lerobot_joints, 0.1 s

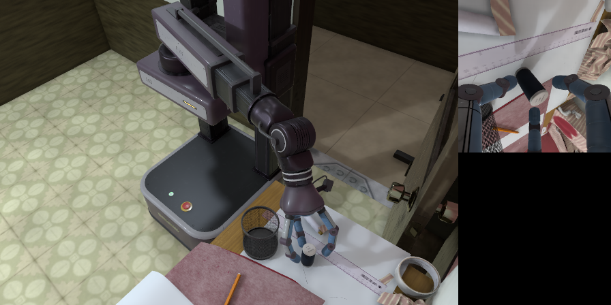R joints -74 61 45 -13 -56 23, 287 642 51, 34 48 -81, 46 66 58, 56, tips 0 -36 147, 31 18 146, -31 18 146. Torso joints 471. Camera 637 804 758, -46 -50 -73, -68 73 -7
{"j1.pos": -73.6, "j2.pos": 61.0, "j3.pos": 45.1, "j4.pos": -13.2, "j5.pos": -56.4, "j6.pos": 22.6, "grip.pos": 39, "thumb_x.pos": 0.0, "thumb_y.pos": -35.9, "thumb_z.pos": 146.6, "index_x.pos": 30.9, "index_y.pos": 18.2, "index_z.pos": 146.4, "middle_x.pos": -31.4, "middle_y.pos": 18.0, "middle_z.pos": 146.4, "t1.pos": 470.9}

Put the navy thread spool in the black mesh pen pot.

{"j1.pos": -73.4, "j2.pos": 64.5, "j3.pos": 48.6, "j4.pos": -12.4, "j5.pos": -57.8, "j6.pos": 22.1, "grip.pos": 40, "thumb_x.pos": 0.0, "thumb_y.pos": -36.1, "thumb_z.pos": 146.6, "index_x.pos": 31.2, "index_y.pos": 18.4, "index_z.pos": 146.4, "middle_x.pos": -31.1, "middle_y.pos": 18.5, "middle_z.pos": 146.4, "t1.pos": 470.3}
